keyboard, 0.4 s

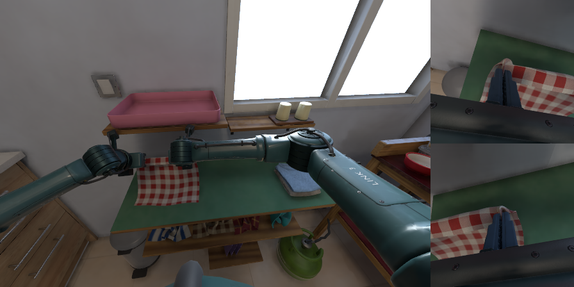R -104 384 450, -9 69 72, 99 -1 13, 3. L -296 386 422, -10 69 72, 99 0 14, 2. Base. Head -8 35. Camera 547, 0 58 82, 100 0 0

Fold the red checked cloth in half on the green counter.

R> a3 f17 w28 i1 z2 L> a4 f16 w28 i1 x2
